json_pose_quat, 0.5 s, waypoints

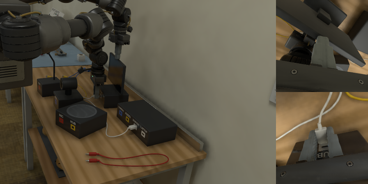R 553 55 45, 0 0 -100, 35 94 0, 19. L 643 19 257, 0 0 -100, 4 -100 0, 0. Base. Camera -213 -1045 635, 64 66 -38, 75 -66 12
{"right": {"position": [0.553, 0.055, 0.045], "rotation": [0.001, 0.176, 0.984, 0.000], "gripper": 0.019}, "left": {"position": [0.643, 0.019, 0.257], "rotation": [0.001, -1.000, -0.019, -0.001], "gripper": 0.000}, "base": [0.000, 0.000, 0.000]}

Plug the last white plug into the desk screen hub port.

{"right": {"position": [0.559, 0.054, 0.042], "gripper": 0.000}, "left": {"position": [0.643, 0.019, 0.253], "rotation": [0.002, -1.000, -0.019, 0.001]}}
